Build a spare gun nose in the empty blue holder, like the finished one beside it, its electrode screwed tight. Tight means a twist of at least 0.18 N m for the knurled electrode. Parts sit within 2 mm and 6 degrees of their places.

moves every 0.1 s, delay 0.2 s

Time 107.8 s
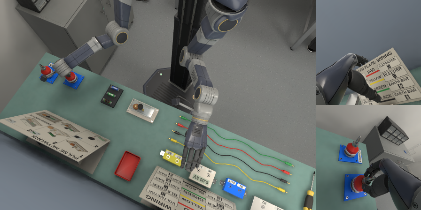C570 R368772397501600500429500571023t516528624i524565625m506566625r490542556l478542551e452719425 L523716279487587452522550584096t515512623i521394624m504394625r487393622l472396602e534724392

R500500501499446500500t500499500
R500500501499449500500i500501500r500498503l500499501e511508534
R500500501499452500500r500499506l501498505e502505529
R501500501499454500500t500499500r500499505l500498504e496502522
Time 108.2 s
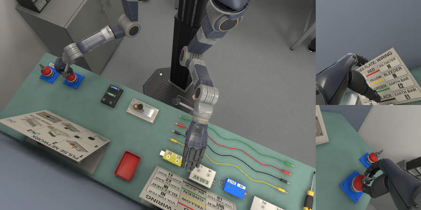C570 R368772397501600501400501498026t515526624i524567625m506568625r490541557l478542551e461725442 L523716279487587452522550584096t515512623i521394624m504394625r487393622l472396602e534724391

R501500501499456500500l501498506e490500516
R501500501499456500500m500501500r500500502e482498512
R500501501499454499500r500500502l501499504
R499500502499453499500r500500502
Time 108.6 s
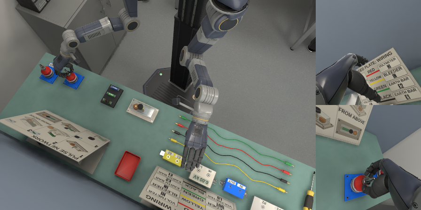C570 R369772397500600501424501436027t515526624i524568625m506568625r490540562l479539557e457725449 L523716279487587452522550584096t515512623i521394624m504394625r487393622l472396602e534724392

R500500501499450499500r500500502e458488501
R500500502499447499500r500500502
R499499503500445499500r500500502
R500498502500446499500
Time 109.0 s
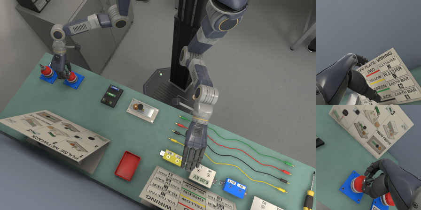C570 R369772397500600501488501401028t515526624i524568625m506569625r490540565l479539559e440721450 L523716279487587452522550584096t515512623i521394624m504394625r487393622l472396602e534724392

R500498502499464499500
R501498502499486499500
R502498502500497499500
hold
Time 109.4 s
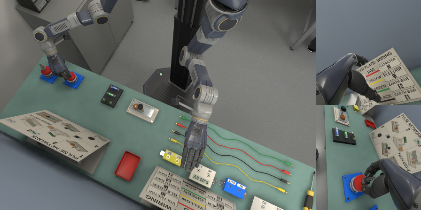C570 R368772397500600500540500408028t515525624i524568625m506569625r490540566l479539560e425712447 L523716279487587452522550584096t515512623i521394624m504394625r487393622l472396602e534724392

hold
hold
hold
R501500500
R501500500
